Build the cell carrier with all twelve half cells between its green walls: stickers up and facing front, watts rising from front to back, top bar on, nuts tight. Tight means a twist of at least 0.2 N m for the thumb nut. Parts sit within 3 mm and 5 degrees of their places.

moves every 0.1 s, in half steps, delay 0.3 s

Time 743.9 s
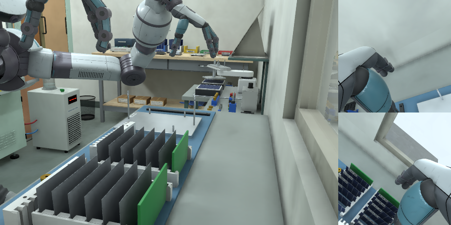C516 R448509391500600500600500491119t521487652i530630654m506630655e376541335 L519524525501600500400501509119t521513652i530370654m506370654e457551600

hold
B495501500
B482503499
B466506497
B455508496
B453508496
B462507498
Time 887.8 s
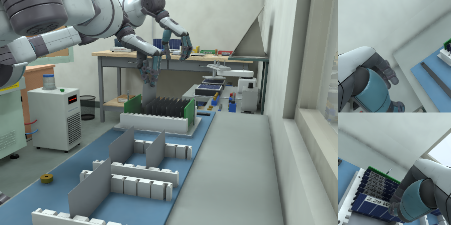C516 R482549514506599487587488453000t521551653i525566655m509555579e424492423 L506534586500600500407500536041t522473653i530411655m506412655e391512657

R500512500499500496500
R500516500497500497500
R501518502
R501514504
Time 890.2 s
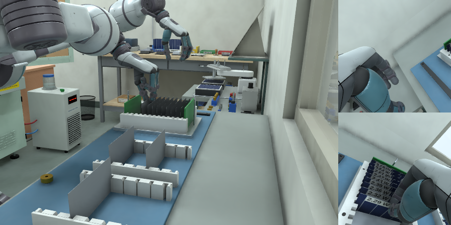C516 R481563513513599494586485452000t521549653i525568655m509555579e425500418 L506534586500600500407500536041t522473653i530411655m506412655e391512657

Rt501498500i499505500m500499508
R500492500t501501500i500504501m500500506
R497476499m500502504
R496466482m500500503
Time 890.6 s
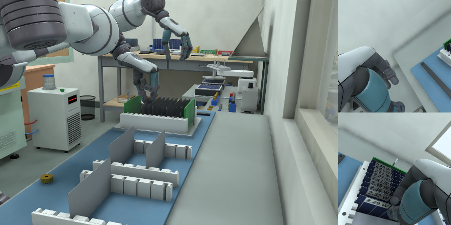C516 R481563513513599494586486452000t521544653i524570654m509555583e425500418 L505534586500600500407500536041t522473653i530411655m506412655e391512657

R490468453i500499500m500500502
R486480420m500500502
R485490397501500502500i500498500
R485498385
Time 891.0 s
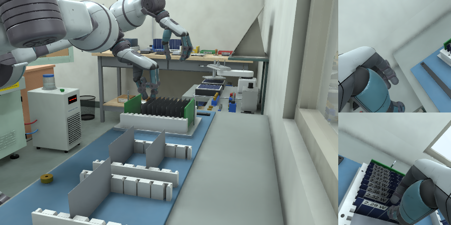C516 R480559512513599494586485452000t521545653i524574655m509554590e424499417 L506534586500600500407500536041t522473653i530411655m506412655e391512657

R486500382e442508391
R484500383501500502500e435506396
R483498385e432512397
R483500385501500504500e427514401
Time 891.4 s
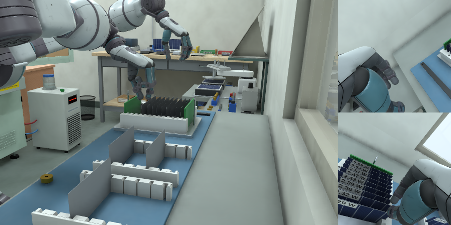C516 R477556494513599494587486452000t522545653i524572655m509554592e416499399 L505534586500600500407500536041t522473653i530411655m506412655e391512657

R484500383
R486500382
R484500383
R485502385499500503500
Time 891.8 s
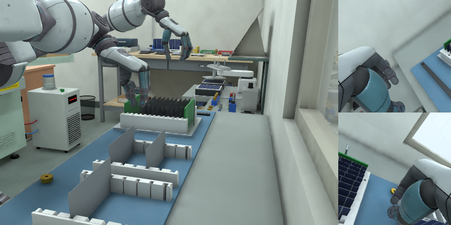C516 R474556470512599495587487452000t522545653i524572655m509554592e403501378 L505533586500600500407500536041t522473653i530411655m506412655e391512657

R485506385e413526429
R486520401501500502500e422526441
R488542426
R494552458
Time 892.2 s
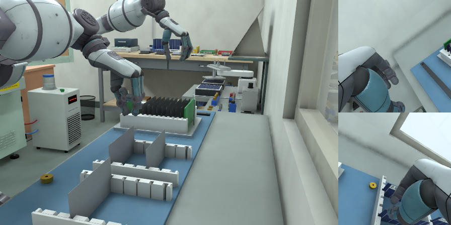C516 R471556447511599495587488452000t522545653i524572655m509554592e386506361 L506534586500600500407500536041t522473653i530411655m506412655e391512657

R498546482
R501528497
hold
hold
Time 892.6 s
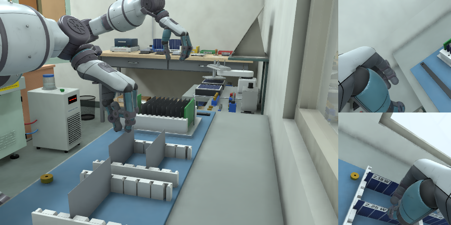C516 R468563431510599496587489452000t522545653i524572655m509554592e373513351 L505533585500600500407500536041t522473653i530411655m506412655e391512657

hold
hold
R500502500i500498500
Rt500504500i500495500
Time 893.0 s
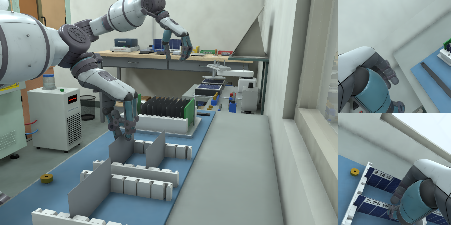C516 R468567431510599496587489452000t522545653i524572655m509554592e373514350 L506534586500600500407500536041t522473653i530411655m506412655e391512657

R497502499
R497498499t500504500i501495500
R500484500t500504500
R500466500t500501500
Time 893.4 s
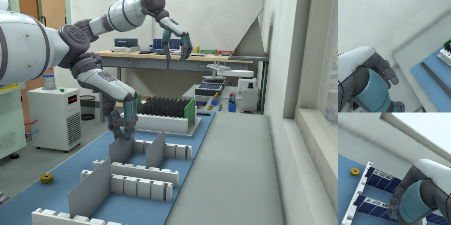C516 R468567430510599496587489452000t522547653i524569655m509554592e373514350 L506534586500600500407500536041t522473653i530411655m506412655e391512657

R501438502t500504499i500494498m500500499
R500418506t500507497i501491496m500499496e500460511
R504406524t501509497
R504412547t501510497i502491497m500500496
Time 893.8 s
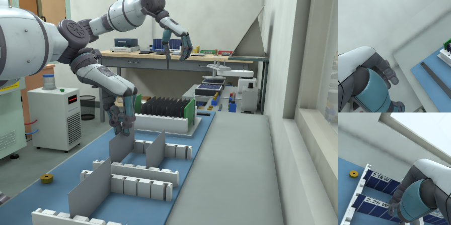C516 R468564430510599496587489452000t522549653i525567656m509554592e373513350 L506534586500600500407500536041t522473653i530411655m506412655e391512657

R506432576t501509497m500500496
R506456595m500500496e567450563
R508480607i501490497m500500496e574454571
R508492612e576462577
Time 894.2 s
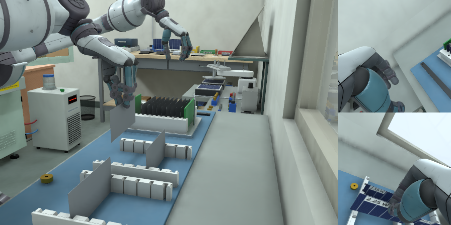C516 R468545437510599496587489452000t522550653i525566655m509554588e375505354 L505533586500600500407500536041t522473653i530411655m506412655e391512657

R508500612m500500496e577472581
R505502611501500502500e572472585
R505500611
R507500610m500501498
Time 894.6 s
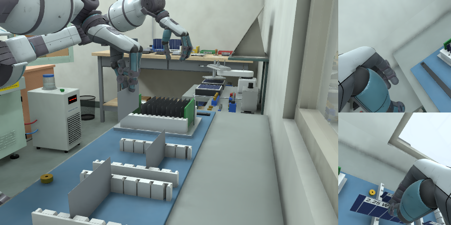C516 R470541458510599496587489452000t521550653i525565655m509554583e389496367 L505534586500600500407500536041t522473653i530411655m506412655e391512657

R508504612
R512508610
R515514609496500501500e556482605
R519520608494500502500
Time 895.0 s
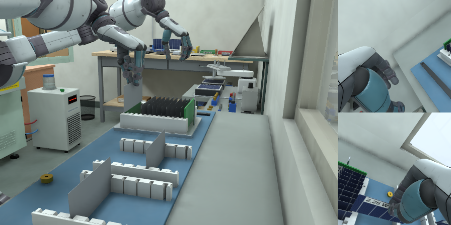C516 R471541480509599496587490452000t521549653i525565655m509554579e403491384 L505534586500600500407500536041t522473653i530411655m506412655e391512657

R522526603492498501500
R522530592490498501500
R518526570492500501500
R512516547496500499500
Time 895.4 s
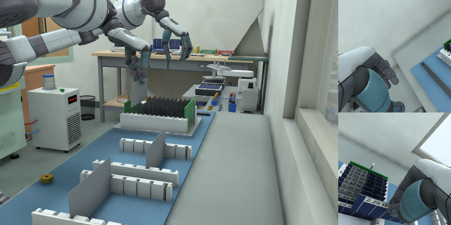C516 R474544502508599493587490452000t521549653i525565655m509555579e415488405 L505534586500600500407500536041t522473653i530411655m506412655e391512657

R505506521
R502502506500500500500
R500500500500500500500
hold
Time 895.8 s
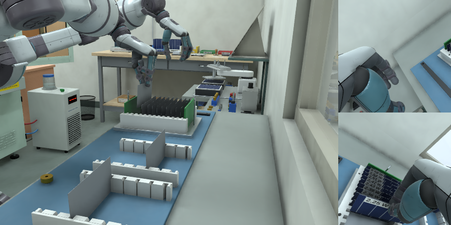C516 R478548515507599487587488453000t521549653i525565655m509555579e422489422 L506534586500600500407500536041t522473653i530411655m506412655e391512657

R500500500
R500502500
R500508500499502496500
R501514502
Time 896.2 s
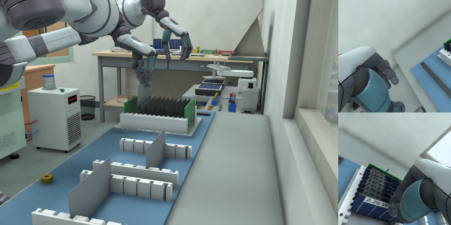C516 R478549515507599487587488453000t521549653i525565655m509555579e422489424 L506534586500600500407500536041t522473653i530411655m506412655e391512657

R501516502
R501514502498500501500t502509497m500501500
R501514504
R501516504500500500500
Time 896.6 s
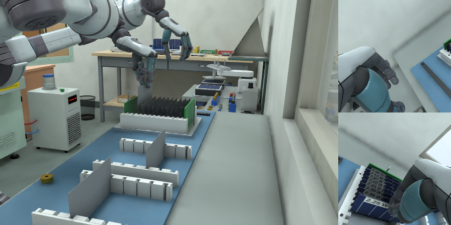C516 R478550515508599487587486452000t521549653i525565655m509555579e423490424 L505534586500600500407500536041t522473653i530411655m506412655e391512657

R501518502501500497500
R497522497505500496500
R493528492508500493500
R492526490508500493500
